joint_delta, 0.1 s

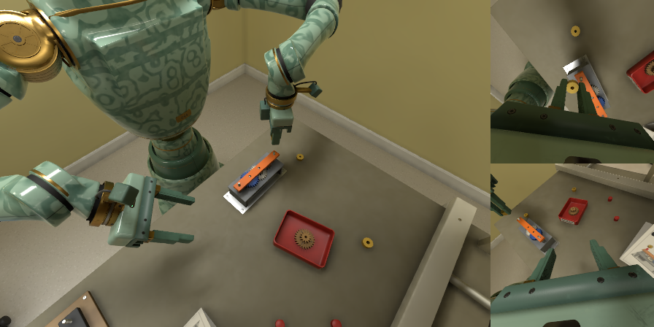R joints 49 74 -45 127 -114 51 -16, 484 -224 175, 51 58 -64, 75 -66 0, 66. L joints 96 29 -91 107 -129 108 90, 454 93 130, 1 1 -100, 72 -70 0, 21. Torso joints 286. Base. Camera 677 -265 588, -39 42 -82, 73 68 0

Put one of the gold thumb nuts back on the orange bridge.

R500500500500501499500500 L471390534415457537733495 B500500500
